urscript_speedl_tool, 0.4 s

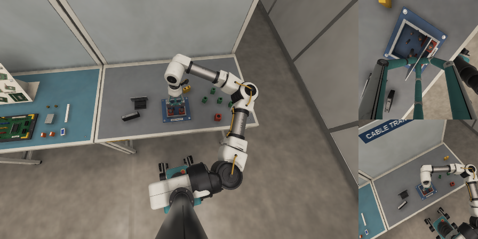R -26 800 427, 0 100 0, 11 0 -99, 1, tips 0 -9 199, 4 3 200, -5 3 199. Base. Camera 944, 0 93 36, 100 0 0

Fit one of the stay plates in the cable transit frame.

speedl(in_tool([0.002, -0.005, 0.065, -0.02, -0.10, 0.02]), a=5)
rq_move(255)
set_thumb([0.000, 0.000, 0.000])
set_index([0.000, 0.000, 0.000])
set_middle([0.000, 0.000, 0.000])
set_base([0.000, 0.000, 0.000])
